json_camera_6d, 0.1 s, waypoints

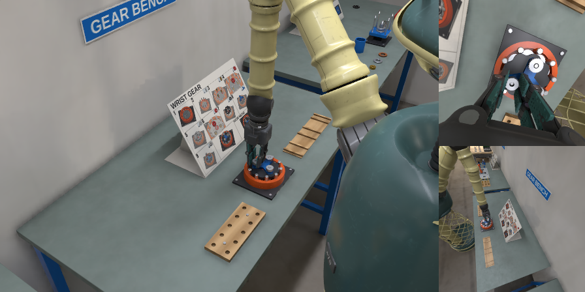R 129 44 1443, 0 78 62, 87 30 -38, 22. Base. Camera 1019, -1 -78 -62
{"arm": {"position": [0.129, 0.044, 1.443], "rotation": [0.488, -0.543, 0.684, 0.873, 0.301, -0.384], "gripper": 0.022}, "base": [0.000, 0.000, 0.000]}

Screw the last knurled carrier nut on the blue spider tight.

{"arm": {"position": [0.129, 0.044, 1.442], "rotation": [0.871, -0.308, 0.383, 0.491, 0.541, -0.683], "gripper": 0.000}, "base": [0.000, 0.000, -0.001]}
